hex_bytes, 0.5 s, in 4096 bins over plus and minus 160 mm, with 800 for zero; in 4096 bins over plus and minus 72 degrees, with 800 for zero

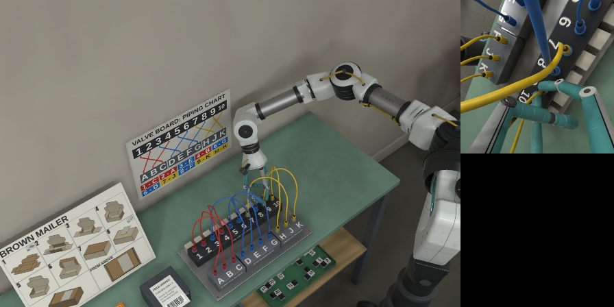R 94 1480 1124, 23 92 -32, -53 40 75, 35, tips 0 53 155, 8 4 200, -8 4 199. Base. Camera 1565, -1 74 67, 100 2 0

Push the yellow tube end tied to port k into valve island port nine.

7EE825851800800800D088008008007E18277E6808839800800800800
